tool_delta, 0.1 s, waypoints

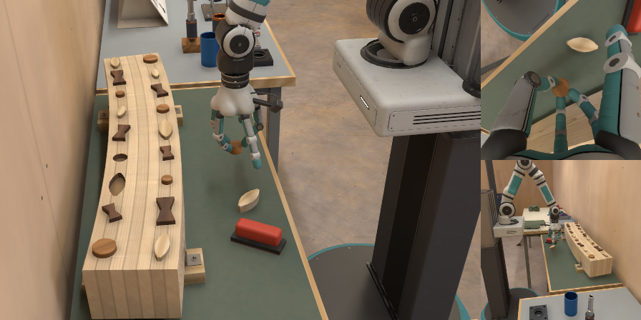R -10 706 1123, 0 100 0, -99 0 -16, 24, tips 0 -20 146, 99 -32 140, 11 16 146, -12 16 146, -96 -31 141. Base. Camera 826, 0 56 83, 100 0 0

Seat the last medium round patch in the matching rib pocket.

R504524483500500500485t500515491i495502503m492488492r508489493l505502503 B500500500
